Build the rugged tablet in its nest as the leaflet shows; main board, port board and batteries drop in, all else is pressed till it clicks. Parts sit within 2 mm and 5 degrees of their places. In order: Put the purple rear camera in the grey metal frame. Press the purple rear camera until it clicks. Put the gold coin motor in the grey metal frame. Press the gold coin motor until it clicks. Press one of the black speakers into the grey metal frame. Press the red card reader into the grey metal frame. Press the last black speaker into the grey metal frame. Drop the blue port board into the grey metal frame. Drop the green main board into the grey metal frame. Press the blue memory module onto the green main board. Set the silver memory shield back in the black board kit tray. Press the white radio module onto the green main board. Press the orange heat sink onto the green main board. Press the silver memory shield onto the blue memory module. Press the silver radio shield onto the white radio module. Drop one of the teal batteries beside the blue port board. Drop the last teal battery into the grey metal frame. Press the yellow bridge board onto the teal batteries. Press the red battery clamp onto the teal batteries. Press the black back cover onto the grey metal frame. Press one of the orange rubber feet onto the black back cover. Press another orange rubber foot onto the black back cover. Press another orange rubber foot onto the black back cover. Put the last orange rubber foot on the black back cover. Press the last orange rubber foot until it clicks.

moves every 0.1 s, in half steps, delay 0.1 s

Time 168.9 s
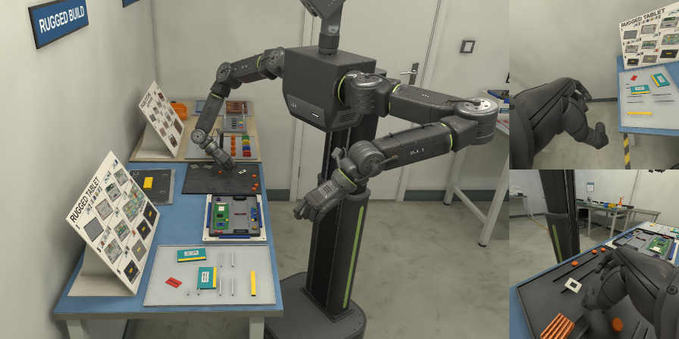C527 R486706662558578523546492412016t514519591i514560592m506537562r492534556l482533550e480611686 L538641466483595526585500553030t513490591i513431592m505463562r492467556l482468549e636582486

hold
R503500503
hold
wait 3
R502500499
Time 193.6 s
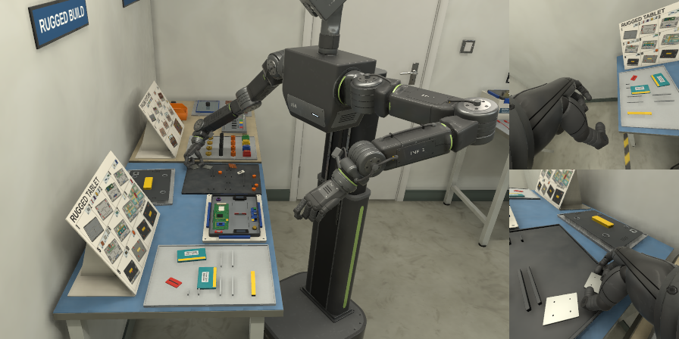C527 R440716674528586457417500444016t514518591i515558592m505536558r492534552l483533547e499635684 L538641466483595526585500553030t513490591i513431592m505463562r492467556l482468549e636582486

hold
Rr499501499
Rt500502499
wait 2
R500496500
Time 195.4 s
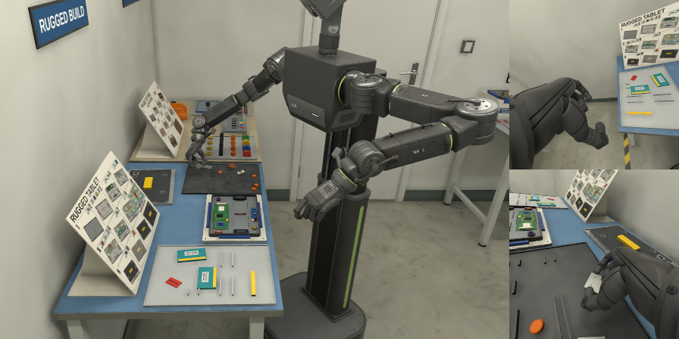C527 R449706652536588469434501425016t514518591i514558592m505537557r491535550l482534545e507627694 L538641466483595526585500553030t513490591i513431592m505463562r492467556l482468549e636582486

R557500360502452506500m500500498l500500499
R554498360501454507500
R554496360501454507500
R554496360501454507500
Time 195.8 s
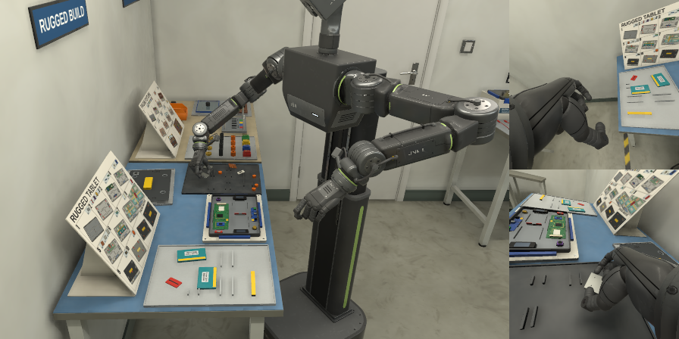C527 R458706631540589480454501411017t514518591i514558592m505537554r491535549l482534545e503628691 L538641466483595526585500553030t513490591i513431592m505463562r492467556l482468549e636582486

R554498363502452506500
R554498363500452506500
R554498365501454507500
R554498365500454506500
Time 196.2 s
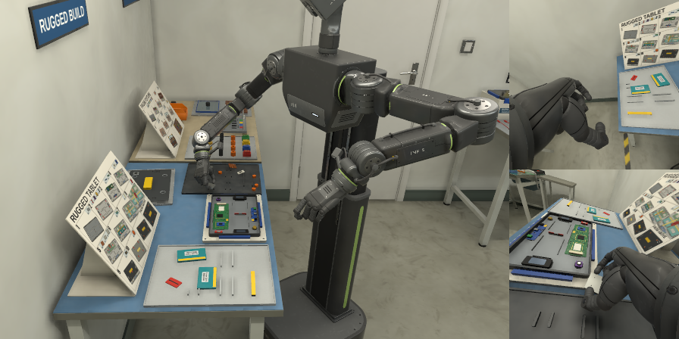C527 R467706610542590491477500403017t514518591i514558592m505537554r491535549l482534544e498635682 L538641466483595526585500553030t513490591i513431592m505463562r492467556l482468549e636582486

R552502375500458506500
R545506392500464506500
R535514421500474506500
R523522449500482503500
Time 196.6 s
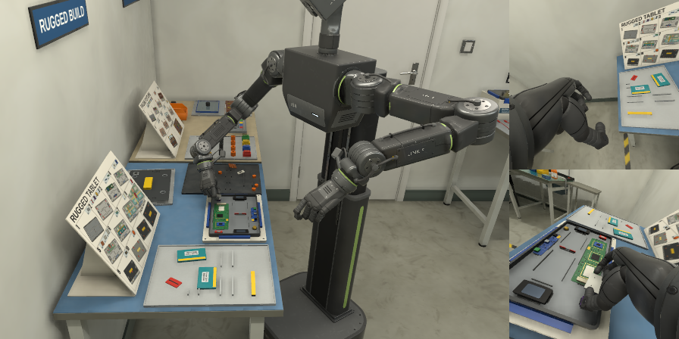C527 R474707592540592500499500400017t514518591i514558592m505537554r491535549l482534544e494642670 L538641466483595526585500553030t513490591i513431592m505463562r492467556l482468549e636582486

R514522473t500503498i501495499r500500499
R507518489t500502498i500497499m500500501r500499500
Rm500500502r500500501l501500501
Ri500496498
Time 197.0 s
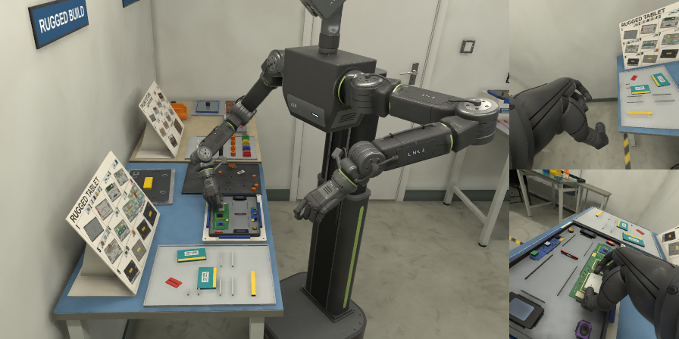C527 R477710587539592502505500400016t514519591i514558592m505537555r491535549l482534544e494645666 L538641466483595526585500553030t513490591i513431592m505463562r492467556l482468549e636582486

R501502502t500501499m500500502
hold
hold
R500506497500498500500
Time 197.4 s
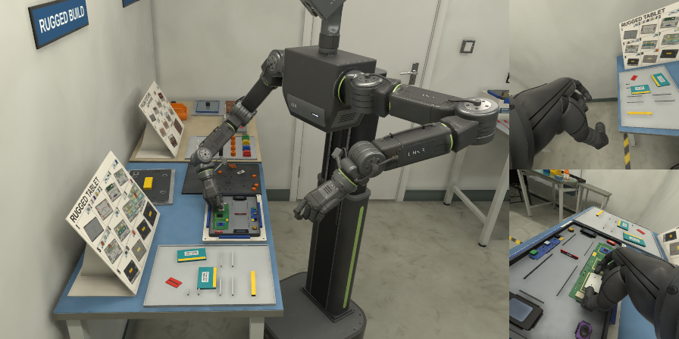C527 R477711587539592502505500400017t514518591i514558592m505537557r491535550l482534545e494645666 L538641466483595526585500553030t513490591i513431592m505463562r492467556l482468549e636582486

R499512496500496500500
R499514496500494500500
R502514499r500499501
R503512500
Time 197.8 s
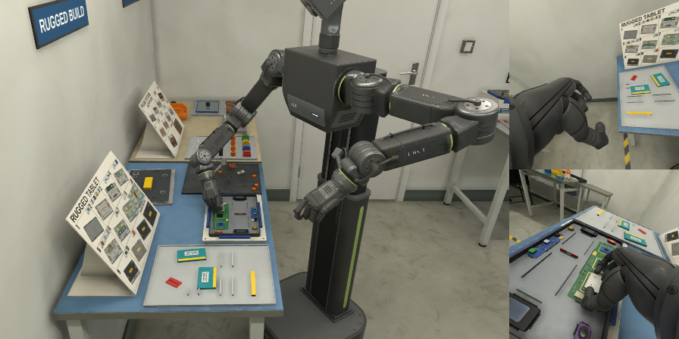C527 R476712586539592503507500400017t514518591i514558592m505537557r491535550l482534545e494646664 L538641466483595526585500553030t513490591i513431592m505463562r492467556l482468549e636582486

R503510500
R501508502
R501508502
hold
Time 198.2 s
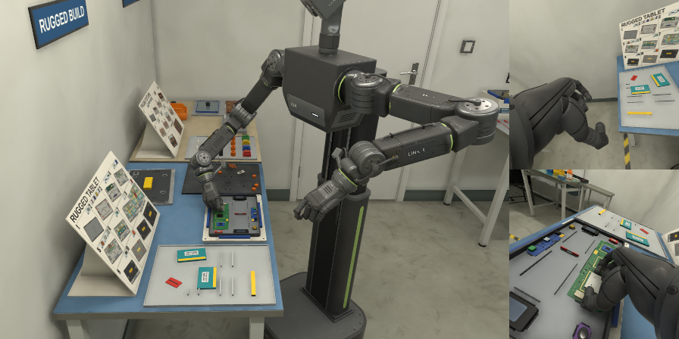C527 R476713586539592503507500400017t515518590i514558592m505537557r492534551l482534546e494646663 L538641466483595526585500553030t513490591i513431592m505463562r492467556l482468549e636582486

R503508503
Rt498502499i501495499
Rt498503499m500500499r500501499
R503508503i501494499m500500498l500500499
Rr500501498
hold
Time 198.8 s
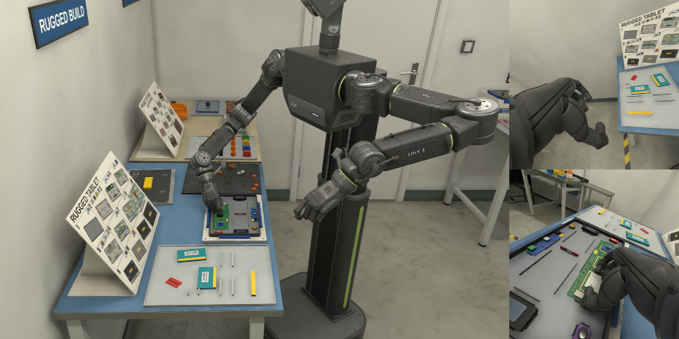C527 R476714586539592503507501400017t515518590i514558592m505537555r492535549l482534545e494646663 L538641466483595526585500553030t513490591i513431592m505463562r492467556l482468549e636582486

R503508503m500500499l500500499
Ri500496499
R503506503t499501500i500498500
R504502502t500499500i500501500m500500501r500500501l500500501
R504500502t500498500i500501500
R504496502t500497500i500502500
R503492503i500502500
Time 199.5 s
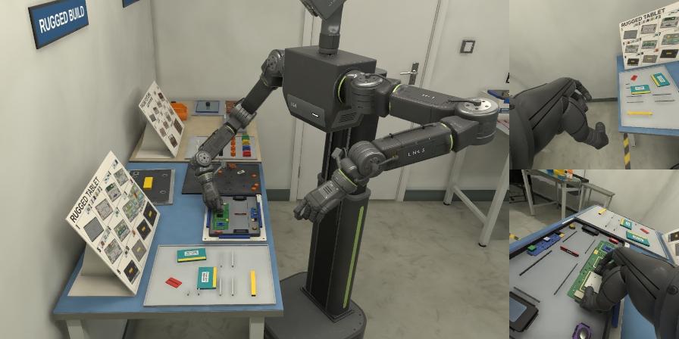C527 R477714585539592504508501400018t515517590i514559591m505537555r492535550l482534545e494646663 L538641466483595526585500553030t513490591i513431592m505463562r492467556l482468549e636582486

R501490504t499503501i500497500m500499507r500498506l501499505
R500492503500500506500t499505500i500495500
R500494503498500510500t499505500m500500506r500499505
R500498503499500514500t500504500i501495500
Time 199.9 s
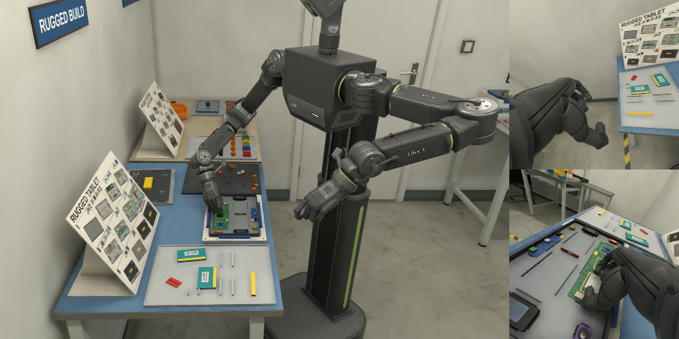C527 R477712586538593503507500400013t514520590i514556592m505536562r492533555l482533550e494645665 L538641466483595526585500553030t513490591i513431592m505463562r492467556l482468549e636582486

R500500503497500515500i500495500
R501502504t500502500i500495500
R501506504t500503500i500495500
R500508503500500503500t500503500
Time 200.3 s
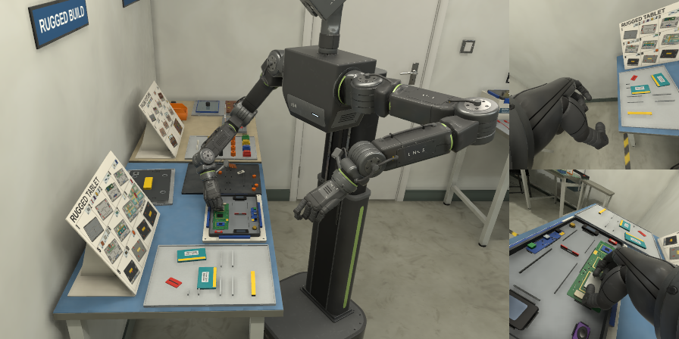C527 R476713586532595502507500400008t514523591i515551592m505537562r492534556l482533550e495645666 L538641466483595526585500553030t513490591i513431592m505463562r492467556l482468549e636582486

R501510502t500504500
Rt500504500
R501508502i500499500
Rt500503500
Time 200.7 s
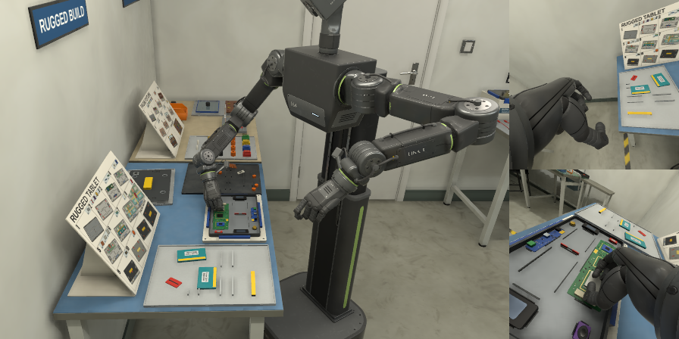C527 R476713586531595502507500400002t515527590i515549591m505537562r492534556l482533550e495645666 L538641466483595526585500553030t513490591i513431592m505463562r492467556l482468549e636582486

Rt500503501
Rt499499500
Rt500502500i501496499m500500499r500500499l500500499
Rt500505498i501494497m500500497r500500497l500500498
Rt500506498i501493497
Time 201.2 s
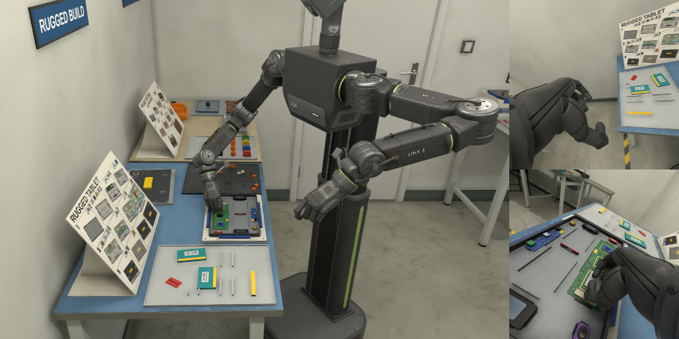C527 R476713586531595502507500400000t515529589i516547591m505537562r492534555l482533550e495645666 L538641466483595526585500553030t513490591i513431592m505463562r492467556l482468549e636582486

hold
R503500500t499502500i500499500
R503498500t499498502i499504502m500500502r500500502l500500501
R503492500t499496503i499507503
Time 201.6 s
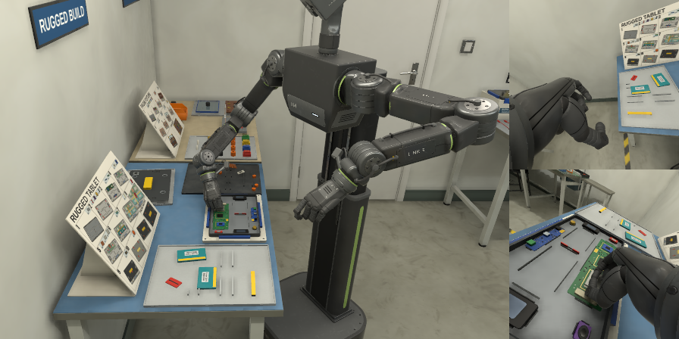C527 R476714586531595503507500400000t515533588i516543589m505536560r492534553l482533548e495645666 L538641466483595526585500553030t513490591i513431592m505463562r492467556l482468549e636582486

R501484502500502500500t499495503i499507503
R501474504500508500500t499489503i498513502m500500502r500500501l500500501
R502464506500514500500t499488501i498512500m500500501
R505462509499528498500
